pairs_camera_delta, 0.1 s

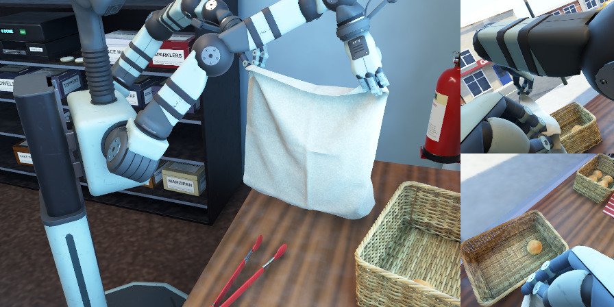R 314 -145 848, 58 51 64, -10 82 -56, 0, tips 10 52 97, 18 41 103, 2 50 107, -11 41 102. L 51 -202 970, 11 99 -12, -79 16 59, 0, tips 13 -36 103, 18 -47 105, 4 -45 104, -10 -42 102. Camera 673, -4 -89 -46

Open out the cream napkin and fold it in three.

R: position x=+1 y=+5 z=+3 thumb thumb_x=+3 thumb_y=-1 thumb_z=+1 index index_x=-1 index_y=-3 index_z=-1 middle middle_x=+2 middle_y=-10 middle_z=-5 ring ring_x=+0 ring_y=+0 ring_z=+0 | L: position x=+2 y=-3 z=+0 rotation rx=-0.6 ry=+0.3 rz=+0.5 grip=+1 thumb thumb_x=+1 thumb_y=-6 thumb_z=-2 index index_x=-1 index_y=+6 index_z=-2 middle middle_x=+0 middle_y=+1 middle_z=-1 ring ring_x=+0 ring_y=+0 ring_z=+0
